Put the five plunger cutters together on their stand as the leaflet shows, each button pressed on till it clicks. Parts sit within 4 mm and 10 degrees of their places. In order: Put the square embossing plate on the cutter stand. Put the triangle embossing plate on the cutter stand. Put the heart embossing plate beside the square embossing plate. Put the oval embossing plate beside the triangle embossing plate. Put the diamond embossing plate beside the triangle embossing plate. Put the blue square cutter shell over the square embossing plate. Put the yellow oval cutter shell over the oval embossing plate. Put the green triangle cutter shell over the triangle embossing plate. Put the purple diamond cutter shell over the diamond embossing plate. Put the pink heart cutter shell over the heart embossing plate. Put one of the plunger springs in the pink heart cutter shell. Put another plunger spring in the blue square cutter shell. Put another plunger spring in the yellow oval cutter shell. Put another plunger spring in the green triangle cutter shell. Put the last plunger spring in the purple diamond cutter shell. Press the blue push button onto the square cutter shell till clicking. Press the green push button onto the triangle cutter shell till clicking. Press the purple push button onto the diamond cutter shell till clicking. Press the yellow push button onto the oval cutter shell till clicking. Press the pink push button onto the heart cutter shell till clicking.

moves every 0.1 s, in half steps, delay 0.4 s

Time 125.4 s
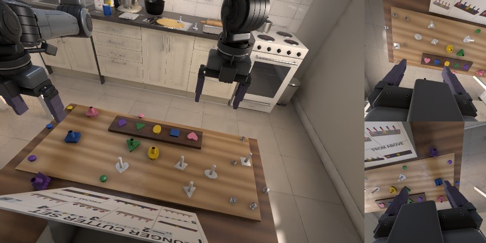C543 R422582336500600500401500516094e415550423 L535568347500600500401500516094e593484387

hold
B500505500
B499517500
B497532500
B496545499
B496551499
B497551499
B497544499
B498532500
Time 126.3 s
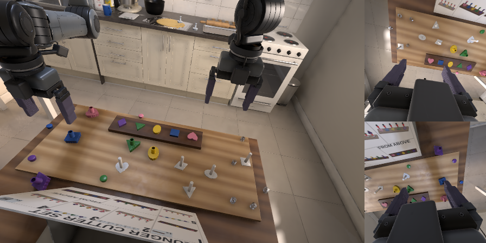C543 R434582335500600500401500516094e428550422 L547568346500600500401500516094e606484386

B499516500
hold
hold
hold
hold
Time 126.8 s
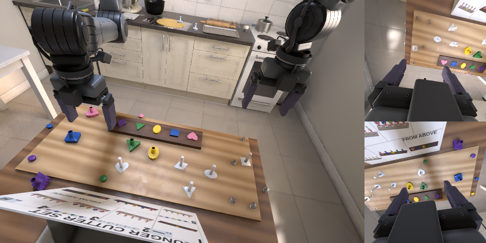C543 R456582333500600500401500517094e448550420 L569568344500600500401500516094e627484384

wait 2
L500500500500502500500
L501502498500508500500
L500504494500518500500e496490495
L503504489502530501500e496480493
L506504484502540501500e496478495
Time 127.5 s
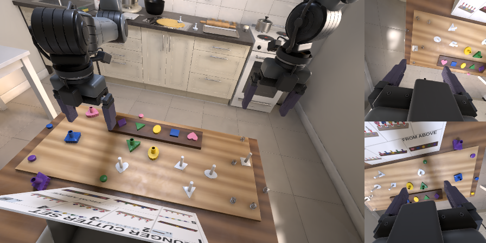C543 R454582333500600500401500517094e448550420 L568568344500600500401500517094e626484384

L509506483501546502500e493478490
L513506479500550500500e493470492
L520504475498552501500e496468495
L522500475498550501500e497468497
L524500476498546501500e493470496
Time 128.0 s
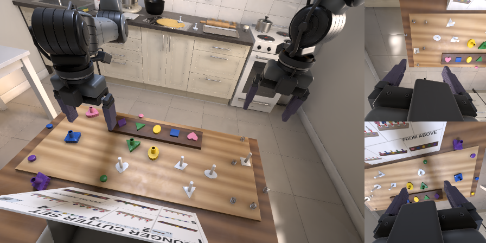C543 R455582333500600500401500517094e448550420 L569569342500600501408499538094e625481382

L522498477498540501500e495474497
L518498482498530499500e498482499
L512498490499520498500e500490500
L507500496e502494501
L503500497500502500500
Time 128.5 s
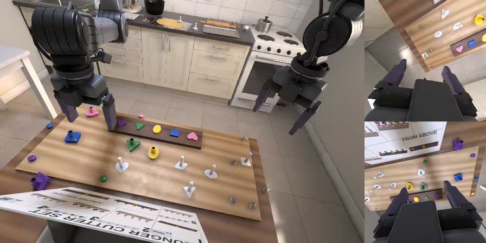C543 R455582333500600500401500517094e448550420 L574570335499600501439499579094e623471381

L500500500
hold
hold
hold
hold
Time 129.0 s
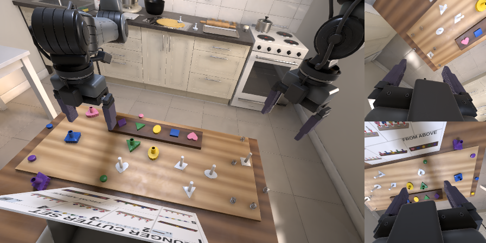C543 R455582333500600500401500517094e448550420 L577570333500600500450500586094e623470381

R501498496498500501500
R500494487495500504500
R502490479490500507500
R505486467485500511500
R508480458481500514500
R512476450477500515500
R517474445471498515500
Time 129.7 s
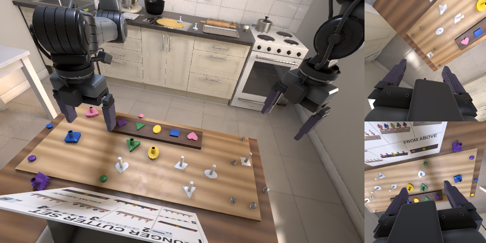C543 R455581331498600497401498517094e447550420 L577570333500600500449500586094e623470381

R522472443467496514500
R529474445466494512500
R536480447466492510500e465476473
R539488455466490506500e457470469
R538500466471488502500e452470473
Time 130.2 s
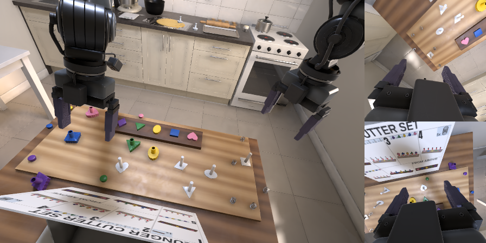C543 R458575318484595475402489517094e440547415 L577570333500600500449500586094e623470381

R535516477477484501500e449468476
R527524486482478501500e442460476
R512514492485466507500e431448473
R496492495490450516500e422432469
R478476496495440525500e416418471
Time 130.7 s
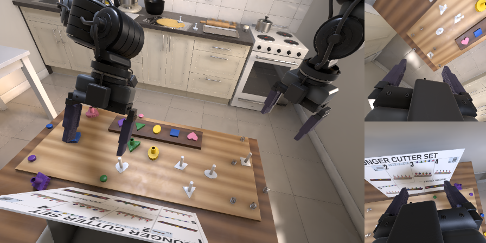C543 R470573305482581444402486511094e426538406 L577570333500600500449500586094e623470381

R457474505502442527500e416410477
R435482520509450524500e415406490
R412494535515460523500e417404502
R396502548521468521500e424402511
R383506563527476519500e429408521
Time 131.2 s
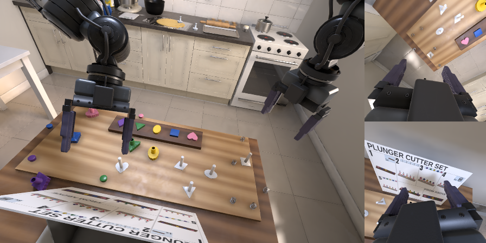C543 R466571304498574433410469469094e404518398 L577570333500600500449500586094e623470381

R376506575532484515500e434412530
R374506586535490512500e439422539
R378502595534496509500e445428546
R388500601535500506500e453432546
R401498601534504502500e460446548
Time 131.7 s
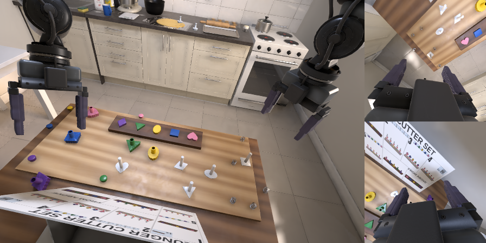C543 R437571319500586450429464439094e383493403 L577570333500600500449500586094e623470381

R415496599531506499500e466456548
R430494594529506498500e473462544
R444494586526508496500e480470537
R458494575522508496500e483478534
R469494562518508497500e486484529
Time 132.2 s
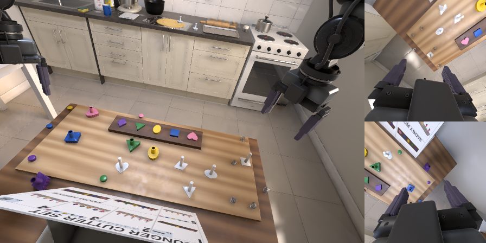C543 R407571346496598478430482431094e370476416 L577570333500600500449500586094e623470381

R479494548513506496500e489488524
R487496533510504497500e494492514
R493500519506502498500
R498500507
hold
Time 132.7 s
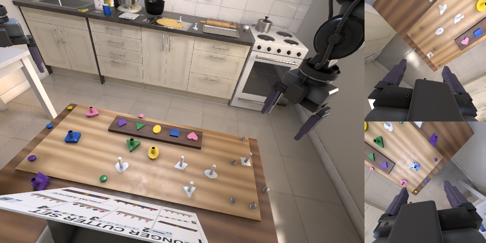C543 R396570365499600497424498435094e365470426 L577570333500600500449500586094e623470381

hold
hold
R500504500 L500502500
R500512500e501510498 L500512500e500512500
R500524500e501524498 L500524500e501524502
R500534500e500536500 L500534500e501536502
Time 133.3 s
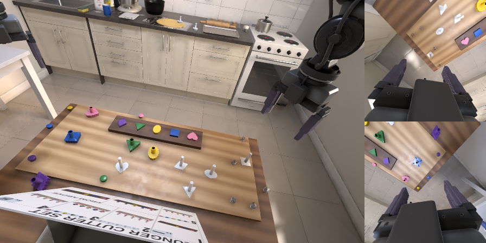C543 R395570368500600500424500435094e364470427 L577570333500600500449500586094e623470380

R500542500e500544500 L500542500e500544500
R500552500e501546496 L500552500e500546500
R500548500e501542498 L500548500e499542498
R500540500e499538498 L500540500e498540501
R500538500e500538500 L499538498e500538500
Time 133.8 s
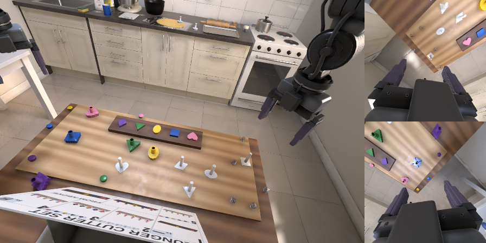C543 R395577368500600500424500435094e365478427 L577577333500600500449500586094e623477380

R501538502e500538500 L500536500e500536500
R499532502e500534500 L500530500e501532502
R499532498e500534500 L500534500e501534502
R500538500e500540500 L500540500e500540500
R501536502e500536500 L500536500e500536500
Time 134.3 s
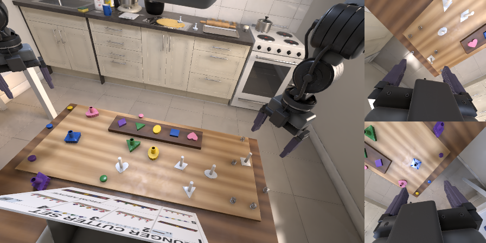C543 R395590368500600500424500435094e365489427 L577590333500600500449500586094e623489380

R500532500e502534499 L500532500e500532500
R499538498e501540498 L500538500e501540502
R500544500e501544498 L500544500e500544500
R500540500e500540500 L500540500e500540500
R500536500e500540500 L500536500e501538502
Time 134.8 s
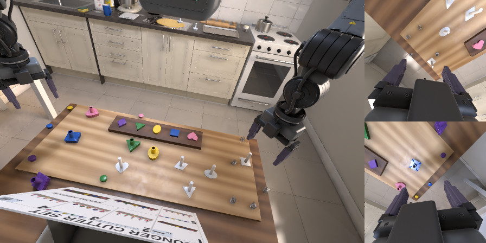C543 R395598368500600500424500435094e365497427 L577598333500600500449500586094e623497380

R500532500e501540502 L500532500e502538501
R500524500e501530502 L500524500e502530501
R500512500e499514502 L500512500
hold
hold
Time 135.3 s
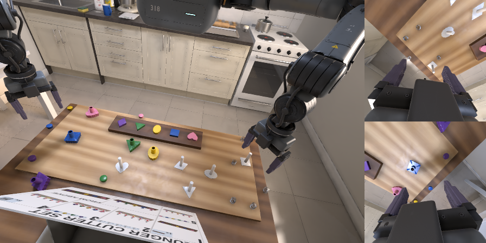C543 R395610368500600500424500435094e365510427 L577610333500600500449500586094e623510380

hold
hold
L505500511500500500460
L512502526500500500460
L522518546500500500460
L531536562
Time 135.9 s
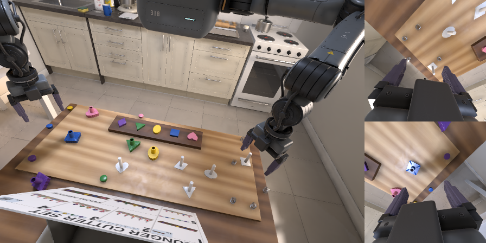C543 R395612368500600500424500435094e364512427 L577612333500600500449500586094e623512380

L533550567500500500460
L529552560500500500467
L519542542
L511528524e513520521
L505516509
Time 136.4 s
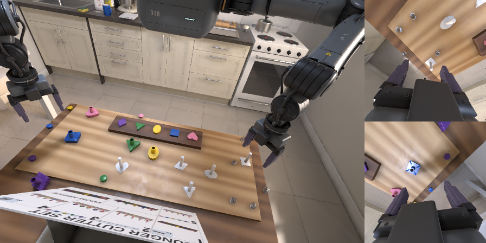C543 R395612368500600500424500435094e365512427 L582617344500600500449500586068e631516390

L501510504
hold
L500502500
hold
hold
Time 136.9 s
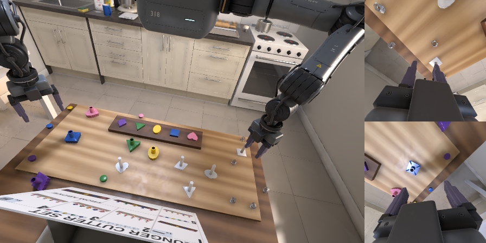C543 R395612368500600500424500435094e364512427 L586626353500600500449500586042e634520394

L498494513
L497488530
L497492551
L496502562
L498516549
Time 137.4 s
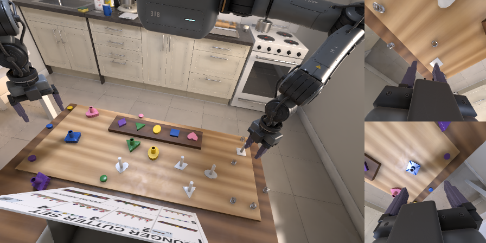C543 R395612368500600500424500435094e364512427 L586626353500600500449500586042e634520394

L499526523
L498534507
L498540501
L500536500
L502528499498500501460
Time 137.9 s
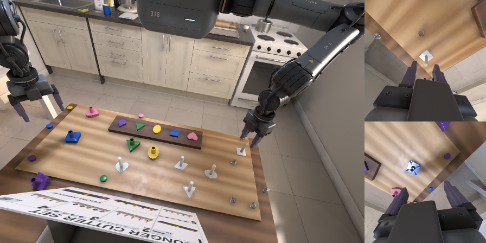C543 R395612368500600500424500435094e364512427 L585628366500600500449500586042e638521400

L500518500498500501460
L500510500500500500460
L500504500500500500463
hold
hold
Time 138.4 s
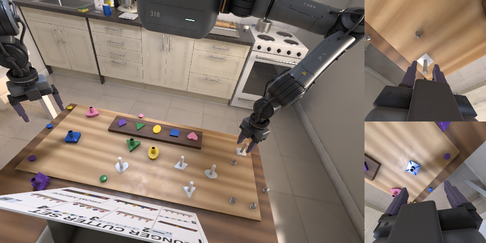C543 R395612368500600500424500435094e365512427 L585636366500600500449500586037e637524398

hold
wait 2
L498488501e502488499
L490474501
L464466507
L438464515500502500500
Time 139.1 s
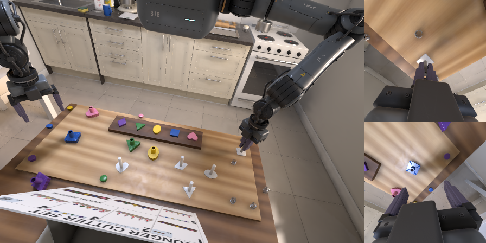C543 R395612368500600500424500435094e365512427 L585637366500600500449500586010e637524398

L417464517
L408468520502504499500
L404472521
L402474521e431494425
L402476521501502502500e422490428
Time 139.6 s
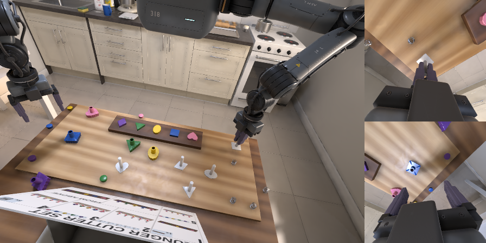C543 R395612368500600500424500435094e365512427 L572628368500600499450501587010e632522391

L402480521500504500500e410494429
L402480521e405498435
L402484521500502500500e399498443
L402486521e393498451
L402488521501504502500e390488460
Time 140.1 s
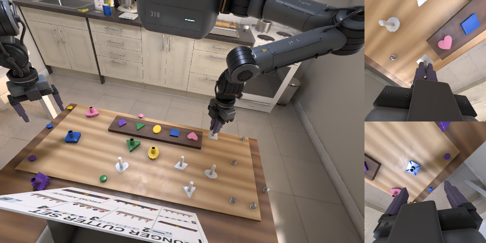C543 R395612368500600500424500435094e365512427 L545621374500600500453500588010e611520371

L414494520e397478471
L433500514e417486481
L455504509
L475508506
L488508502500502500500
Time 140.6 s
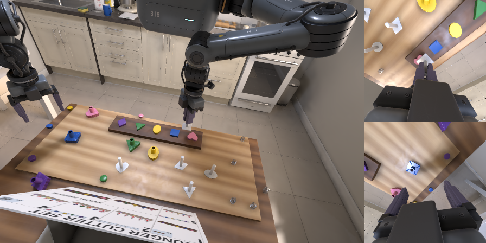C543 R395612368500600500424500435094e365512427 L519617380500600500455500589010e581518358

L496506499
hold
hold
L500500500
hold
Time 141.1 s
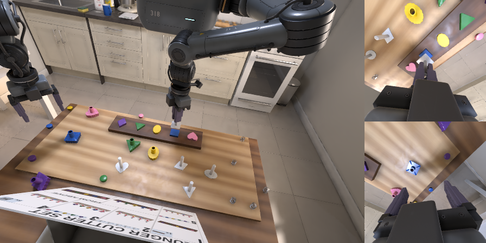C543 R395612368500600500424500435094e365512427 L511619381500600500455500590010e573519356

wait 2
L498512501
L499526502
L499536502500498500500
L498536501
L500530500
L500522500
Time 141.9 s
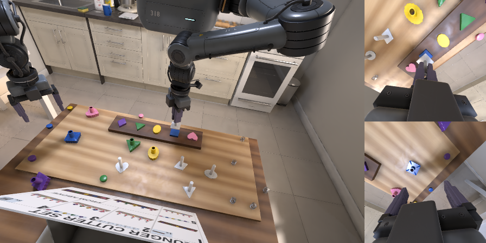C543 R395612368500600500424500435094e365512427 L511620381500600500456500590010e573520356

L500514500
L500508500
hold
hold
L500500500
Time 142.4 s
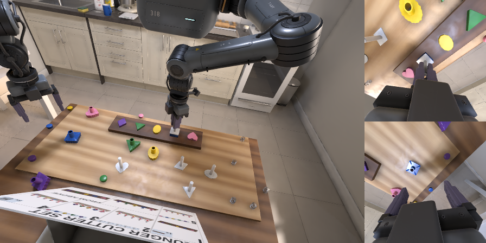C543 R395612368500600500424500435094e365512427 L511629382500600500455500589010e571526357

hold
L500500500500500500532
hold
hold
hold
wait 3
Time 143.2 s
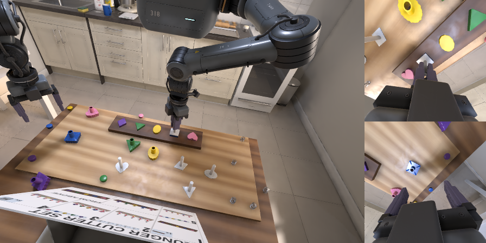C543 R395612368500600500424500435094e365512427 L511630382500600500455500589021e571527357

hold
L500482500
L500464500
L501458498
L502458493e506462498
L506466473e516464499
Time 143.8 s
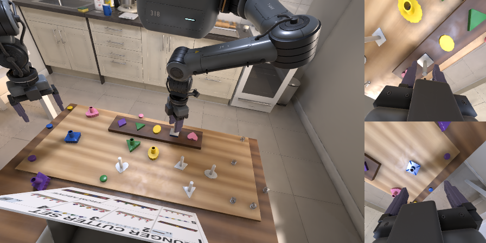C543 R395612368500600500424500435094e365512427 L511629382500600500455500589042e571527357

L511476447
L519486423
L522494408
L523498403
L523502403e518490505
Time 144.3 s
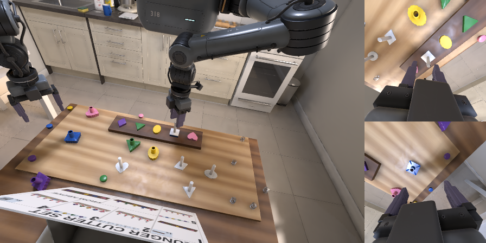C543 R395612368500600500424500435094e364512427 L512618375500600500455500589042e576517357

L523506403e511492503
L522510401e504498501
L523512403
L521514404
L520520413
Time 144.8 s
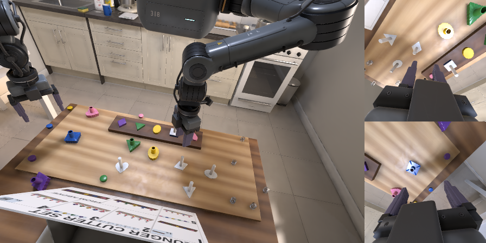C543 R395612368500600500424500435094e364512427 L518618351500600500455500589042e583515358

L517522426
L512520448
L506516471
L502514487
L502510493
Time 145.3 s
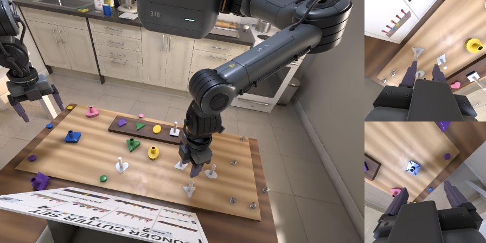C543 R395612368500600500424500435094e365512427 L524622326500600500455499589042e581517358

hold
hold
hold
hold
L501514502
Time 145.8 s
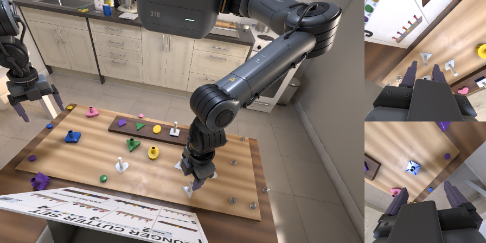C543 R395612368500600500424500435094e365512427 L526626319500600500455500589042e578520357

L501528502e491510498
L501536504
L499536502
L501532502
L500522500500500500460
L500512500500500500460
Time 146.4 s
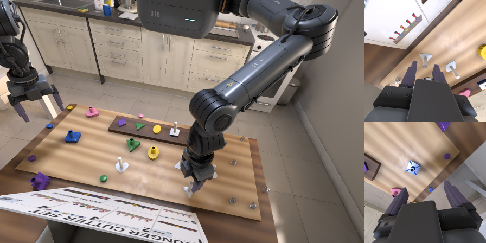C543 R395612368500600500424500435094e365512427 L526631320500600500455500589042e577522357

L500506500500500500460
L500504500
hold
L500500500500500500465
hold
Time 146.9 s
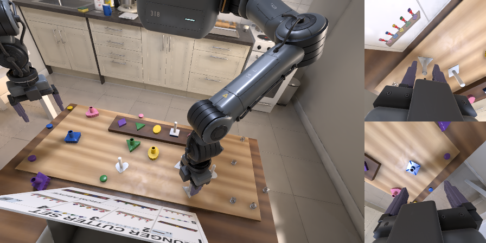C543 R395612368500600500424500435094e365512427 L526636320500600500455500589042e575526357

hold
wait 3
L499482502
L494464508500502500500
L480450525500504500500
L464446546500504500500
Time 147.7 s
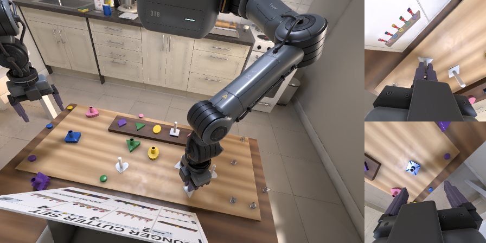C543 R395612368500600500424500435094e365512427 L526637320500600500455500589010e575526357

Re500498500 L450450563500504500500e493468498
L443458574502506499500e482474497
L440466577502506499500e474480495
L438472579500506500500
L434476580500506500500
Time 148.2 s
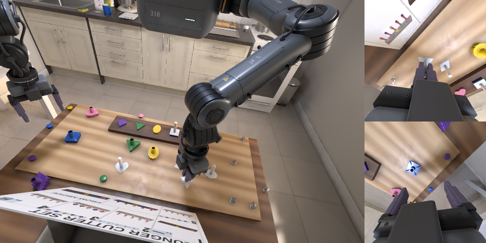C543 R395612368500600500424500435094e365512427 L521626326500600499457500590010e577520357

L437482582502506499500
L437484582500506500500
L434486580500506500500
L435490582e430498504
L436494584500504500500
